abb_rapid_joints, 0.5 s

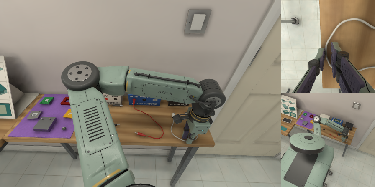R joints -33 105 85 131 -105 -84 -6, 522 -201 21, 0 0 -100, 100 -3 0, 12. Torso joints 580. Base. Head 0 41. Camera 240 0 517, 75 0 -66, 0 -100 0
MoveAbsJ [-33.0,105.5,85.1,130.5,-105.1,-83.6,-5.5], vmax, fine, tool0;
g_MoveTo 12.5;
Set_torso [579.9];
Set_base [0.0,0.0,0.0];
Set_head [0.0,41.3];

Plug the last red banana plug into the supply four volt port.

MoveAbsJ [-33.5,106.0,83.7,130.2,-106.3,-84.3,-5.7], vmax, fine, tool0;
g_MoveTo 19.0;
Set_base [0.0,0.1,0.0];
Set_head [-0.1,41.3];
